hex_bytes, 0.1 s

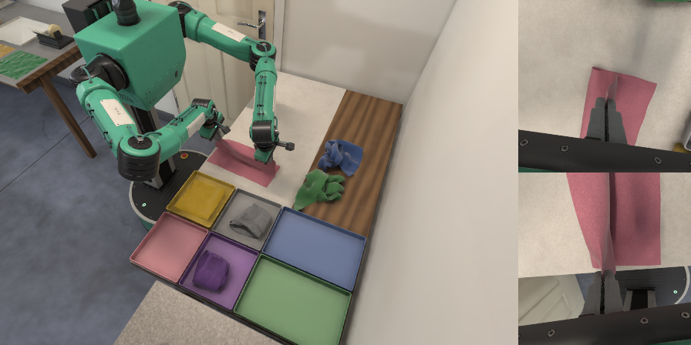R -172 918 902, 14 96 26, -45 29 -85, 2. L 42 911 777, 14 96 26, -45 29 -84, 2. Base. Camera 1013, 0 79 61, 100 0 0

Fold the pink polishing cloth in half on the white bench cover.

8007B47D27C37FF800FFF8047A77C47C27FF800FC9800800800
